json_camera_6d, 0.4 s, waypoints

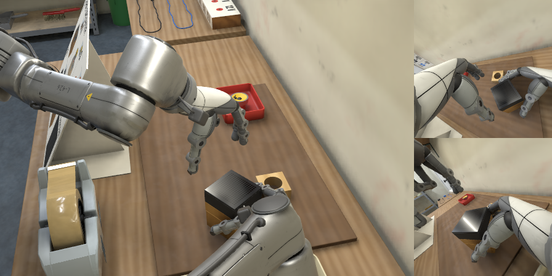R 57 126 833, -59 5 81, 71 -46 54, 104, tips 9 -9 133, 25 112 135, 7 113 136, -11 113 132. L 19 23 797, 6 79 61, -68 48 -55, 95, tips 10 5 134, 26 -107 135, 7 -107 135, -11 -44 70. Base. Camera 668, -5 -79 -61
{"right": {"position": [0.057, 0.126, 0.833], "rotation": [-0.393, -0.889, -0.235, 0.706, -0.456, 0.542], "gripper": 0.104, "thumb": [0.009, -0.009, 0.133], "index": [0.025, 0.112, 0.135], "middle": [0.007, 0.113, 0.136], "ring": [-0.011, 0.113, 0.132]}, "left": {"position": [0.019, 0.023, 0.797], "rotation": [0.731, 0.381, -0.566, -0.680, 0.482, -0.553], "gripper": 0.095, "thumb": [0.010, 0.005, 0.134], "index": [0.026, -0.107, 0.135], "middle": [0.007, -0.107, 0.135], "ring": [-0.011, -0.044, 0.070]}, "base": [0.000, 0.000, 0.000]}

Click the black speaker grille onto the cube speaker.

{"right": {"position": [0.054, 0.080, 0.798], "rotation": [-0.389, -0.892, -0.229, 0.711, -0.449, 0.541], "gripper": 0.101, "thumb": [0.009, -0.008, 0.134], "index": [0.025, 0.111, 0.135], "middle": [0.007, 0.111, 0.135], "ring": [-0.011, 0.112, 0.132]}, "left": {"position": [-0.009, -0.002, 0.811], "rotation": [0.734, 0.381, -0.562, -0.677, 0.481, -0.557], "gripper": 0.095, "thumb": [0.010, 0.005, 0.134], "index": [0.026, -0.106, 0.136], "middle": [0.007, -0.107, 0.135], "ring": [-0.011, -0.044, 0.070]}, "base": [0.000, 0.000, 0.000]}
